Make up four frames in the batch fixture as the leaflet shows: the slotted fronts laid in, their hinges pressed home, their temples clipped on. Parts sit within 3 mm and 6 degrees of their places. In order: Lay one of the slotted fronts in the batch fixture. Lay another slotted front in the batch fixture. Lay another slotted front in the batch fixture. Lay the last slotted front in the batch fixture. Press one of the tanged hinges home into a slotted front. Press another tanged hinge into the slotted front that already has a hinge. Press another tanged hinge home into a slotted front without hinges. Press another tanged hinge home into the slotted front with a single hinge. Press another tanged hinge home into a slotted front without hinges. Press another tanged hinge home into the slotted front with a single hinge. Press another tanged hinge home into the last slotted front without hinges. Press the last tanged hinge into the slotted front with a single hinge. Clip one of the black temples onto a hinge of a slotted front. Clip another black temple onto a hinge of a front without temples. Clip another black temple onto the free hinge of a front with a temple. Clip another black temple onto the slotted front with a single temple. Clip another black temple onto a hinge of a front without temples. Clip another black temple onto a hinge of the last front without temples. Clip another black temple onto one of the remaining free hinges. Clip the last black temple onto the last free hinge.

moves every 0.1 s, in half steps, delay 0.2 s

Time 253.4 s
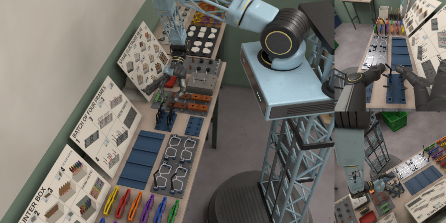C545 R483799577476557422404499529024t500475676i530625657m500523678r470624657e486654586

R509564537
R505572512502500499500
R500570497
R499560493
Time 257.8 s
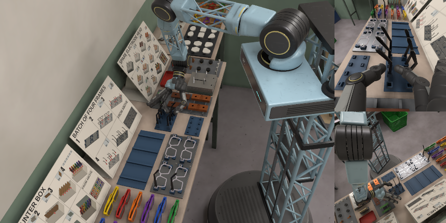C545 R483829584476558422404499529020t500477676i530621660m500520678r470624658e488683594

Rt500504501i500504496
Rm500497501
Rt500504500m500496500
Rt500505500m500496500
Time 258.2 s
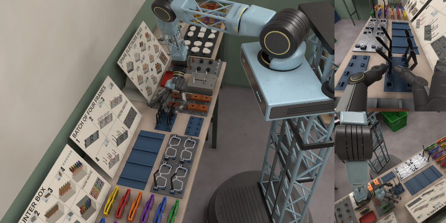C545 R483829584476558422404499529012t500481676i530621661m500516678r470625656e488683594

Rt500505500m500495500
Rt500505500m500496500
Rt500502499m500496499r500499501
Rt500504497i500501499m500492496r500495505
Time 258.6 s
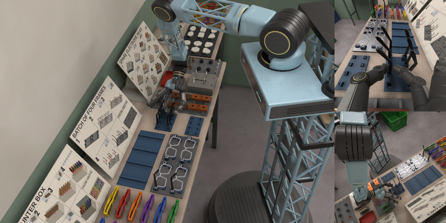C545 R483829584476558422404499529006t500485676i530620661m500514678r470625656e488683594

Rt500506496i500496503m500489494r500493506
Rt500506497i500493505r500493506
Rt500508497i500493505m500489496r500492506
Ri500496503r500492506
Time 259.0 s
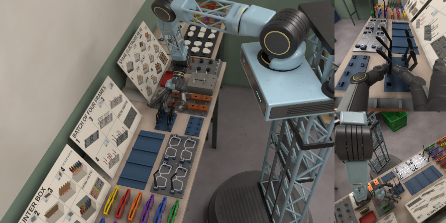C545 R483829584476558422404499529004t500485675i530616664m500512677r470620661e488683594

Ri500499500r500492506
Rt500507498i500501499r500492505
Rr500492505
Ri500503498r500492505
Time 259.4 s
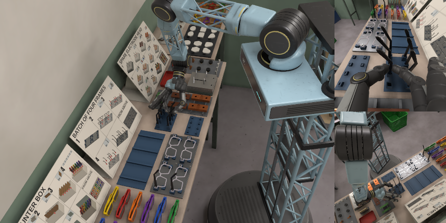C545 R483829584476558422404499529004t500486675i530607671m500512678r470611667e488683594

Rr500492505
Rr500493504
hold
R500498500t500509496m500485493
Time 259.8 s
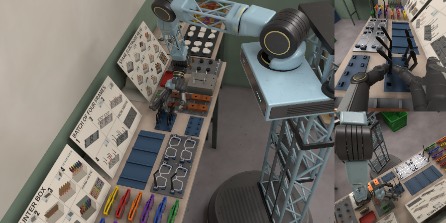C545 R483829584476558422404499529004t500486676i530604673m500512678r470602673e488683594

R500492500t500510496m500484493r500498501
R500484500i500503498
R500478497
R502470499
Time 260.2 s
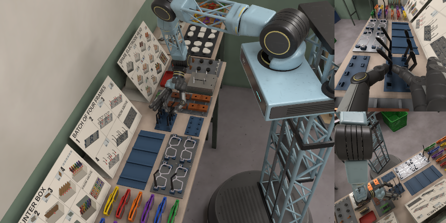C545 R483828584476558422404499529003t500486676i530605672m500512678r470599675e488683594

R503464497
R507456505
R516454512
R518446521
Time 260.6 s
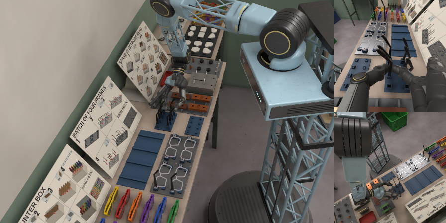C545 R483822583476558422404499529003t500486676i530605672m500512678r470598675e488677593

R517440517
R509430511
R501422502
R498412494e504422486
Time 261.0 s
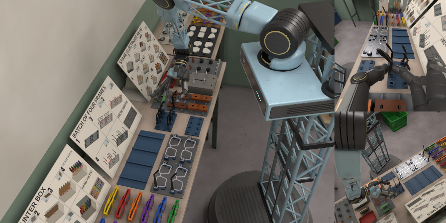C545 R487811587476558422404499529003t500486676i530605672m500512678r470598675e488668593

R499406487
R504418468
R507450432
R508480403
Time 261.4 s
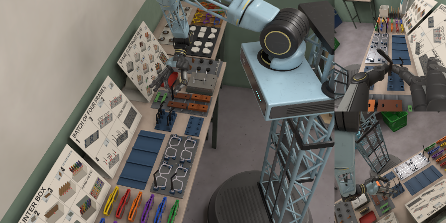C545 R487793585476558422404499529003t500486676i530605672m500512678r470598675e489652590

R506496391497500500500
R507500393
R510500390498500501500
R513502390
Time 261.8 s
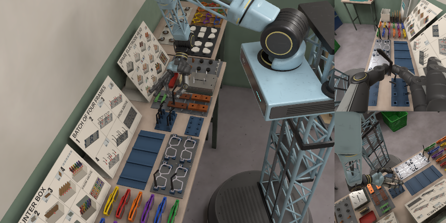C545 R488789567475558422404499529003t500486676i530605672m500512678r470598675e486643581

R512502389500502503500
R510502393
R507502396
R507500396500500500500
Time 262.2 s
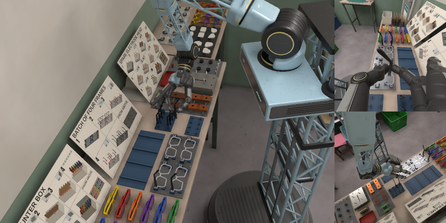C545 R490790544474557422405498530003t500486676i530605672m500512678r470598675e483640573

R512500392500502500500
R513500393
R511506397
R509522410
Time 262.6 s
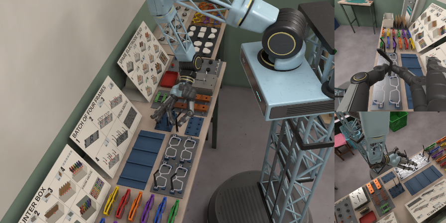C545 R492790523473557423405498531003t500486676i530605672m500512678r470598675e479639565

R506546428498502501500
R505564451
R502572475
R501570489
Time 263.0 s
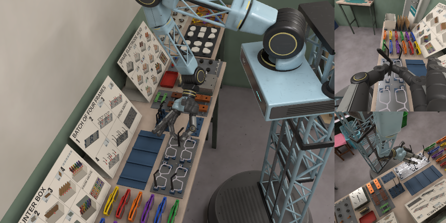C545 R493796506472557423405497532003t500486676i530605672m500512678r470598675e475645558

R500566497
R500558497503500500500
R500550497
R499542496
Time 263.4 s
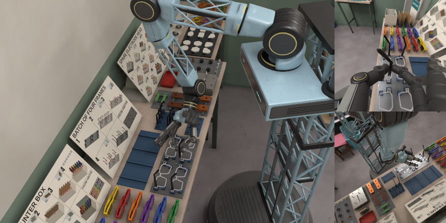C545 R493810504472556422405497532003t500486676i530605672m500512678r470598675e472661558

R500534497
R502526499500500500500
R500520500
R499514498
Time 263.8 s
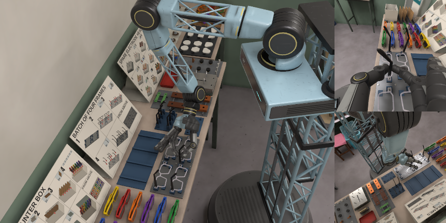C545 R493818503472557423405497532003t500486676i530605672m500512678r470598675e471670558

hold
hold
hold
hold
hold
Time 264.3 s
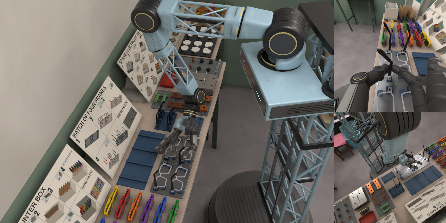C545 R493820503472557423405497532003t500486676i530605672m500512678r470598675e471673559

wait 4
R500502503
R500502503500502500500
R501504504
R501504502
R500506503
R500506503
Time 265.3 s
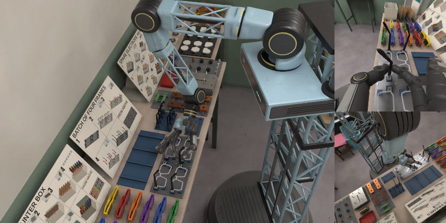C545 R493821503472557423406497533003t500486676i530605672m500512678r470598675e471673559

hold
hold
hold
hold
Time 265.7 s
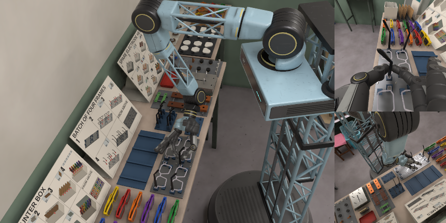C545 R493822504472557423406497533003t500486676i530605672m500512678r470598675e471674560

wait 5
R499500498
hold
R499504498
R499506498
R500506500
R500506500
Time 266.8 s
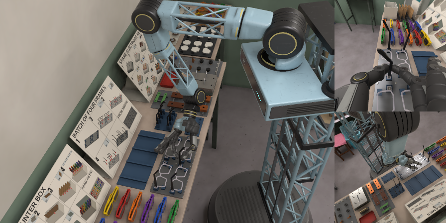C545 R493822503472557423406497533003t500486676i530605672m500512678r470598675e471674559

R503506500
R502506499
R500504500
hold
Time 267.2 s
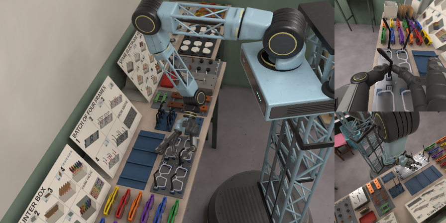C545 R493823503472557423406497533003t500486676i530605672m500512678r470598675e471676559

R500504500
R500506500
hold
R500504500
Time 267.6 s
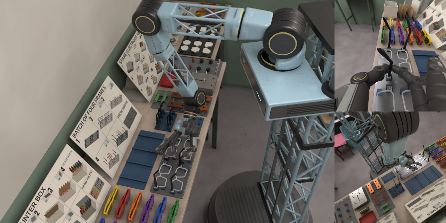C545 R493824503471557423406497533003t500486676i530605672m500512678r470598675e471676560

R500506500
R498508501
hold
R500500500
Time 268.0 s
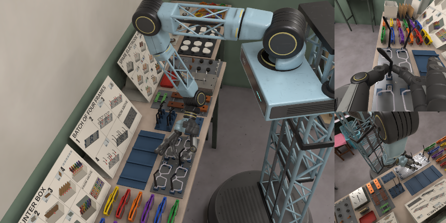C545 R493824503471557423406497533003t500486676i530605672m500512678r470598675e471677560

hold
hold
hold
hold
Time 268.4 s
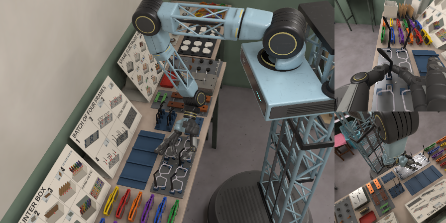C545 R493824504471557423406497533003t500486676i530605672m500512677r470598675e471677560

hold
R500500500
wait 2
Rt500507497i500502499m500488495r500499500
Rt500502499i500501500m500496498r500499500
Rt500499500m500501500r500501500
Rr500501500
Rt500499500i500499500
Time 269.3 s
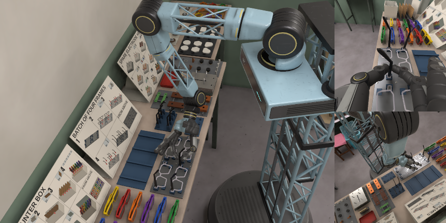C545 R493824504472557423406497533004t500485676i530607671m500513678r470597676e471676560

R500500500t500499500m500501500
Rt500497500m500503500
Rt500492500i500508495m500507500r500509495
Rt500491500i500515490m500508500r500514491
Rt500493500i500521485m500506500r500515491
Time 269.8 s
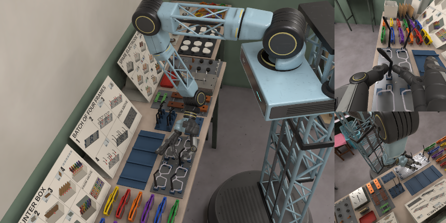C545 R493824504472557423406497533008t500484676i530600675m500515678r470598675e471676560

Ri500514489r500514490
Ri500509493r500513490
Ri500505496r500506495
Ri500505496
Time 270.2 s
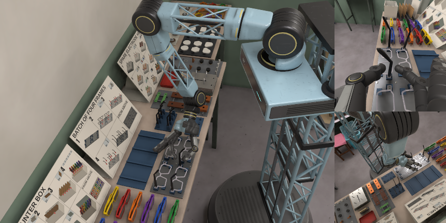C545 R493824504472557423406497533023t500476676i530615665m500522678r470615666e471676560

Ri500505496r500505496
Ri500505496r500505496
Ri500505495r500505496
Rr500505496
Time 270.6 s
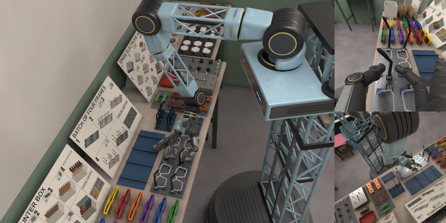C545 R493824504472557423406497533024t500475676i530620662m500522678r470618663e471676560

R501498504i500504496
R502494509
R505490514r500502498
R506484519
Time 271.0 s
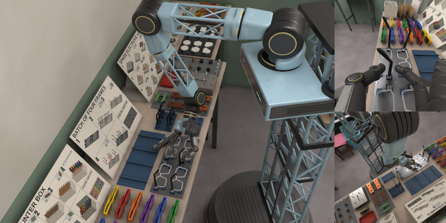C545 R493824504472557423406497533024t500475676i530620661m500522678r470623658e471676560

R507476523
R510468526i500505496
R508458525
R507446523
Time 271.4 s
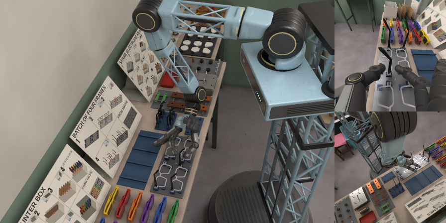C545 R494821507471557423406497533024t500475676i530621660m500522678r470623659e472673562

R504436523i500501499
R504430526
R500434540
R493444559499498498500
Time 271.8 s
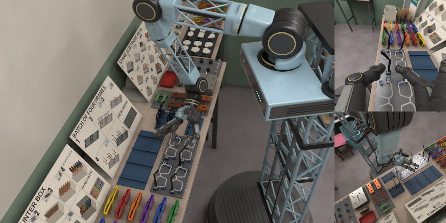C545 R495811512471557423406497533024t500475676i530625656m500522678r470623659e473663564

R483462581499496498500
R474480597e517472522
R468494603499498498500
R463496601499498498500
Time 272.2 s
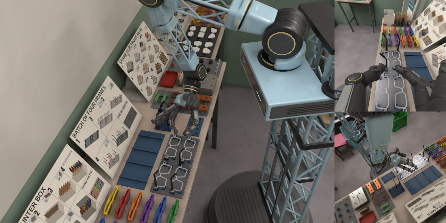C545 R494799523472557423405497532024t500475676i530625657m500522678r470623659e477650567

R465496600
R469498599500498500500
R471502600502498499500
R469504599
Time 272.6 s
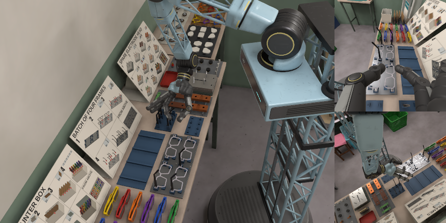C545 R488798544474557422405498530024t500475676i530625657m500522678r470623659e480648573

R468504597499498498500
R467504596
R467502596500500500500
R466502598
